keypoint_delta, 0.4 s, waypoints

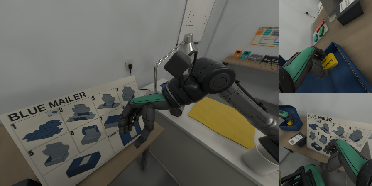R -18 231 135, -34 80 -49, -71 12 69, 40, tips 15 19 124, 21 75 125, 4 74 125, -12 75 122, -28 77 109. L -663 351 -41, -23 96 15, -55 0 -84, 41, tips 15 -21 124, 21 -77 125, 4 -77 125, -12 -73 121, -27 -72 109. Base. Camera 1205, 1 58 82, 100 -2 0

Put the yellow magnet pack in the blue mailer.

R500500500502500497496501504t500500500i500500500m500500500r500500500l500501500 L494560504509499512492500487t502480495i500514498m500506499r500502500l500500500 B500500500
